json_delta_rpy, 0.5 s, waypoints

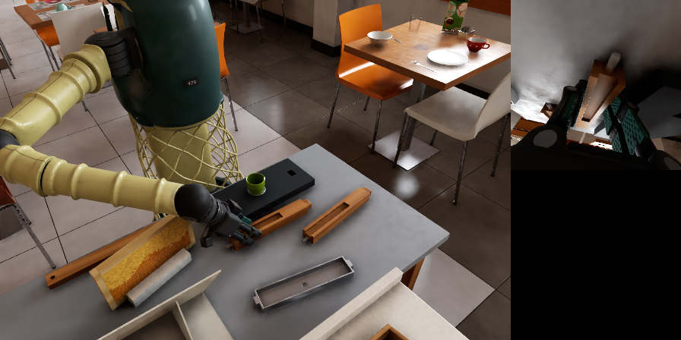R 741 -102 32, -2 57 -82, -100 -3 0, 40. Base. Camera 1356 -397 810, -68 37 -64, 51 86 -5

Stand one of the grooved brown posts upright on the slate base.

{"arm": {"position": {"x": -11.4, "y": 19.9, "z": 136.5}, "rotation": {"roll": -1.2, "pitch": 18.7, "yaw": -24.5}, "grip": 0.18}, "base": {"forward": 0.2, "left": 0.0, "turn_left": 0.0}}
